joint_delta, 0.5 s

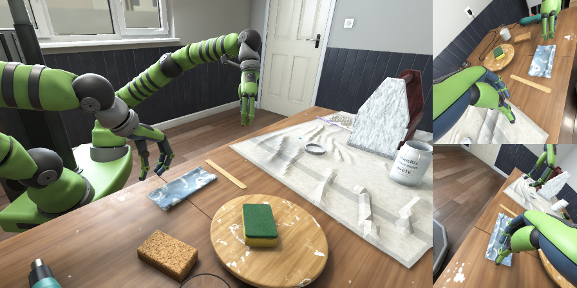R joints -52 -23 -45 125 -20 47 -31, 421 -299 84, -4 -3 -100, 74 67 -5, 28, tips 15 19 147, 23 63 143, 6 62 144. L joints -12 54 42 43 -25 81 -47, 683 -61 151, -1 9 -100, -9 99 9, 37, tips 15 -15 147, 23 -67 144, 6 -67 144. Torso joints 164. Camera 613 -816 440, -3 89 -46, 100 4 1

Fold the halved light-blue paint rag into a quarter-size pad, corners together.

R459516404504525467406501t500500500i500501500m500500500 L500500500500500500501501t500500500i500500500m500500500
